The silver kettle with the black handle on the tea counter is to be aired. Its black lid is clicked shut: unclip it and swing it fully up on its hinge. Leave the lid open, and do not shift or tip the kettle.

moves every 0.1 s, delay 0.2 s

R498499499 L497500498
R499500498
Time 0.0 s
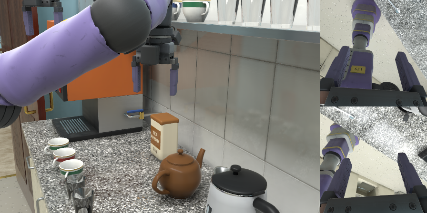C516 R503540418500600500595500469068e491502363 L439513446500600500595500469068e392492428

R503504497501501499500
R509509496502503497500e506512497 L497501498
R515515495504506495500e509521494
R521522494506508493500e511529491
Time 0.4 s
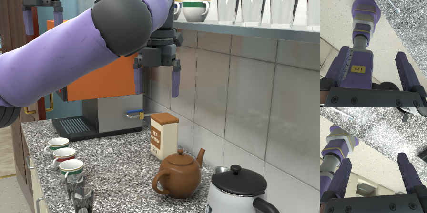C516 R505541417501600501595499467068e491503363 L439513446500600500595500469068e392492428

R524526494507510492500e511536490
R526529494509512491500e509542490
R526531495511514489500
R524531495512517489500
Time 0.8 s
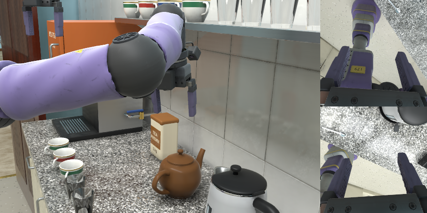C516 R515552415512599509589494455068e496516358 L439513446500600500595500469068e392492428

R521530495513519489500
R518527494513519490500
R515524493513519491500e488543494
R512521492512519492500e486540497
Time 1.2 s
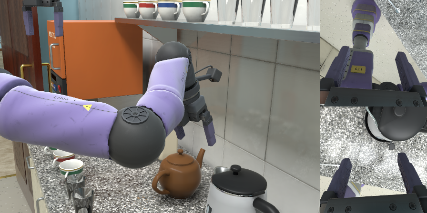C516 R528567413533591523570492429068e495544353 L439513446500600500595500469068e392492428

R508516492510517493500e486534500
R505512493507514495500e488525501
R502508494505510496500e491517502
R500504496503505498500e495509502
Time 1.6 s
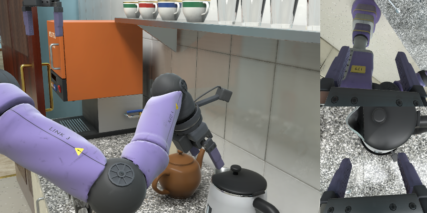C516 R532575411547584526551498414068e490557352 L439513446500600500595500469068e392493428

R499501498501502499500
hold
hold
hold
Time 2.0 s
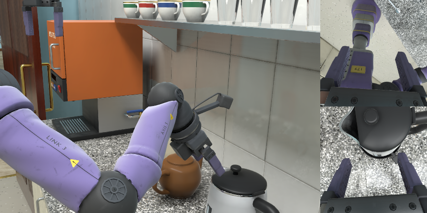C516 R533576410551582526545500410068e487562352 L439513446500600500595500469068e392492428

hold
hold
R497498498
hold
R497498498
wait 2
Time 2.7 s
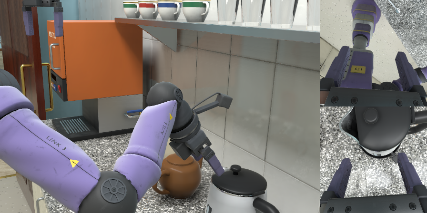C516 R532576410551582525545500411068e487562351 L439513446500600500595500469068e392492428

R511503505504500493491
R523506511507500486483
R525507512508500483500
R524506511509500482475
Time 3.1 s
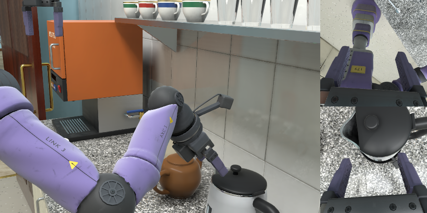C516 R536577411557577529544500410068e486563351 L439513446500600500595500469068e392492428

R522506510509500482500
R519506509508500484500
R512504507505500490500
R506503504
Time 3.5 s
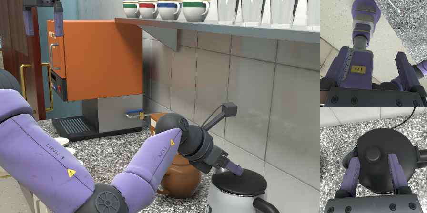C516 R549581417576554537544500410042e482569353 L439513446500600500595500469068e392492428

R502501501
hold
hold
R498499498501500499460
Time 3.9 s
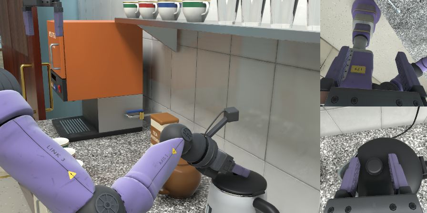C516 R551582418577551538544500410042e482570355 L439513446500600500595500469068e392492428

R499499499500500499460
R499499499500500500460
R498499499500500500467
hold
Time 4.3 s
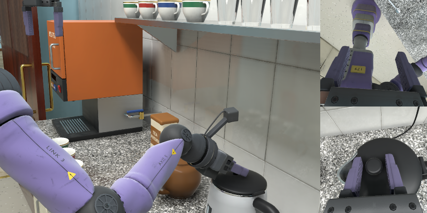C516 R551582418578550538544500410026e482570355 L439513446500600500595500469068e392492428

hold
R498499499501500500500
R498496498504500502500
R499494497508500504500
R499491496512500506500
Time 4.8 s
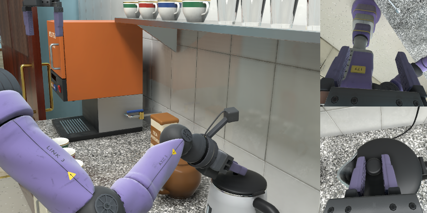C516 R551582418578550539544501410023e482570355 L439513446500600500595500469068e392492428

R500489495515500507500
R501488494516500508500
R501488493517500508500
R501488492517501508500
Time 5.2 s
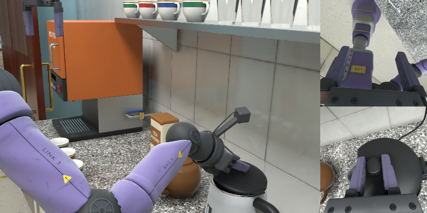C516 R552578417572549549544523413023e482570353 L439513446500600500595500469068e392492428

R502489491516501508500
R502489490516501508500
R502490490516502508500
R503491489516502508500
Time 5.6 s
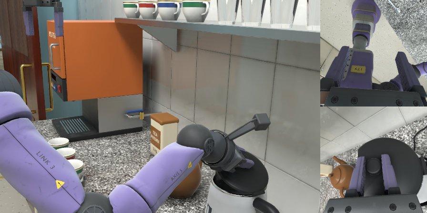C516 R553574414565543563539551424023e480570350 L439513446500600500595500469068e392492428

R503492489515501508500
R503493489515501508500
R503493488516502508500
R504494487516502509500
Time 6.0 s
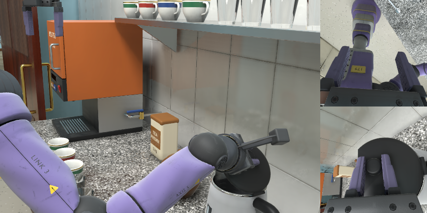C516 R555570410560532574530576443023e479571349 L439513446500600500595500469068e392492428

R504495487515501509500
R503497487515501508500
R504497487515501508500
R504499487516501509500
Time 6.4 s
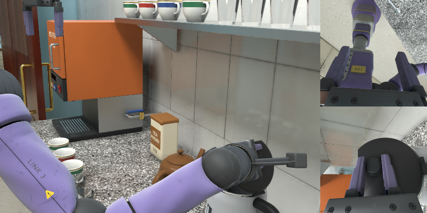C516 R558568405557519580518592465023e478573351 L439513446500600500595500469068e392492428

R503499488515501508500
R502500491511500506500
R500500493507500504500
R499500496
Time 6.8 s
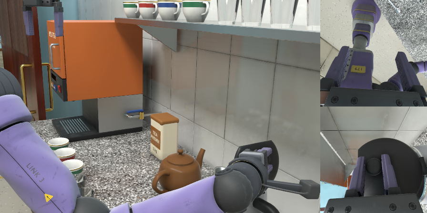C516 R560568401555508583508599486023e478574353 L439513446500600500595500469068e392492428

hold
hold
hold
R498500498500500501520
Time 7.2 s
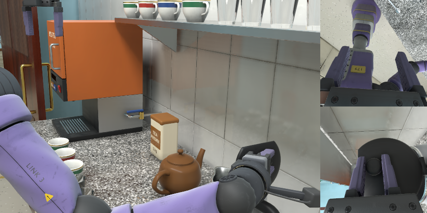C516 R560568400555505583506599490023e478574354 L439513446500600500595500469068e392492428

hold
hold
hold
hold
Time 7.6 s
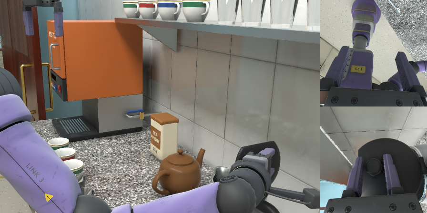C516 R560568399555505583505599491035e478574354 L439513446500600500595500469068e392492428

hold
R494498495499500500508
R488497484
R481496472500500499517
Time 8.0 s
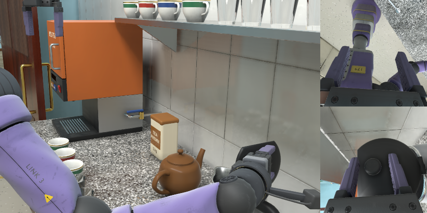C516 R560568399555506583505599490049e478574354 L439513446500600500595500469068e392492428

R474496463
R471497459501500500500
R471496459
R478497469
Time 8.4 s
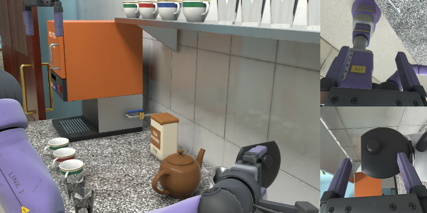C516 R550567383556506583505599490068e468578344 L439513446500600500595500469068e392492428

R490498486
hold
hold
hold
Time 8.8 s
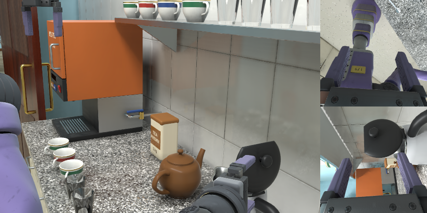C516 R544566375555506583505599490068e464578341 L439513446500600500595500469068e392493428

hold
hold
hold
hold
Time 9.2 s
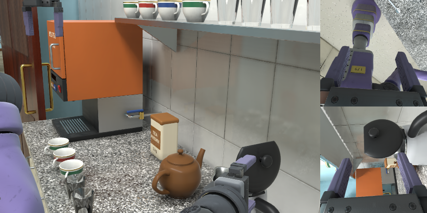C516 R544566376555505583505599490068e464578341 L439513446500600500595500469068e392493428

hold
hold
R498499499
hold
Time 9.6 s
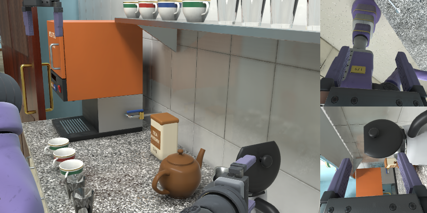C516 R544566376555505583505599490068e464578341 L439513446500600500595500469068e392493428

hold
hold
hold
